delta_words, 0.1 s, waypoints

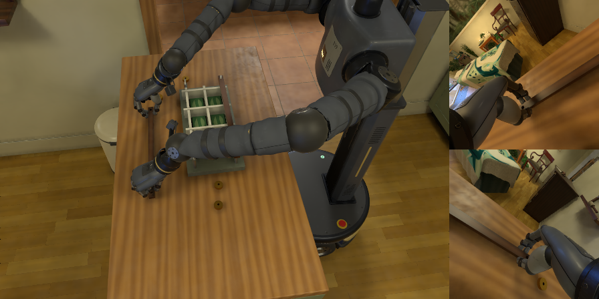R -255 900 857, 0 100 0, -99 0 -13, 12, tips 15 32 124, 24 59 126, 6 59 125, -10 42 56, -22 42 51. L -216 900 554, 0 100 0, 99 0 13, 12, tips 16 -31 124, 25 -58 125, 7 -58 126, -10 -42 56, -22 -42 51. Base. Camera 930, 0 79 61, 100 0 0

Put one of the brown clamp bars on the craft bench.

R left 1 down 16 tipaway 0 close 12t502522492i498488496m499490496r500500500l501500500 L down 17 close 12t503477492i498511496m498511494r500499499l501500501 B500500500
